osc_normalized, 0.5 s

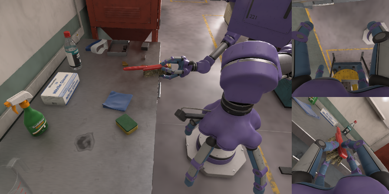R 341 -398 53, 80 -60 6, -60 -80 0, 31, tips 0 -20 179, 18 -1 178, 0 31 182, -59 0 180. L 787 199 252, -2 8 -100, -13 -99 -8, 195, tips 0 110 179, 110 0 179, 0 -110 179, -110 0 179. Camera 1112 256 702, -51 -54 -67, -73 68 1

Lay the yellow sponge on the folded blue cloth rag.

[0.000, 0.000, 0.000, 0.000, 0.000, 0.000, 0.66, 0.000, -0.026, 0.019, 0.033, 0.005, 0.013, 0.012, 0.093, 0.034, -0.083, -0.011, 0.012, 0.000, 0.000, 0.000, 0.000, 0.000, 0.000, -1.00, 0.000, 0.000, 0.000, 0.000, 0.000, 0.000, 0.000, 0.000, 0.000, 0.000, 0.000, 0.000]
